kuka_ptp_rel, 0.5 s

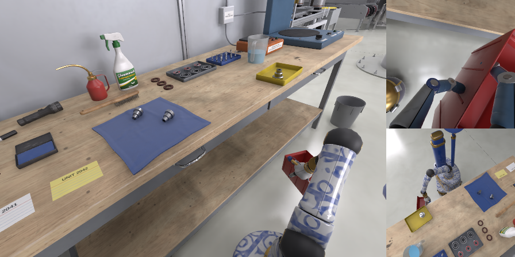R joints 79 47 1 102 55 31 -15, 270 -480 400, 46 -8 -88, -34 -94 -9, 85, tips 0 21 122, 52 42 145, -52 36 146. Torso joints 121. Camera 57 353 1306, 64 -49 -60, -65 -75 -8

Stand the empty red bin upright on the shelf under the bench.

PTP_REL {A1 -2.31, A2 0.85, A3 0.53, A4 -0.89, A5 -1.33, A6 -0.06, A7 -0.24}
GRIP(83.8)
